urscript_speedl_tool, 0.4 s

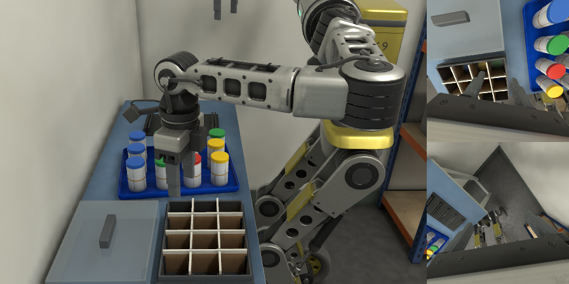R 44 266 1365, 0 100 0, 47 0 88, 110. L -55 424 615, 0 100 0, 34 0 94, 56. Base. Camera 533, 0 48 87, 100 -1 0

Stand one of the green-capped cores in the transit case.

speedl(in_tool([0.000, 0.000, 0.000, 0.00, 0.00, 0.00]), a=5) # right
rq_move(0) # right
speedl(in_tool([0.132, 0.149, 0.006, 0.00, 0.00, 0.58]), a=5) # left
rq_move(125) # left
set_base([0.000, 0.000, 0.000])
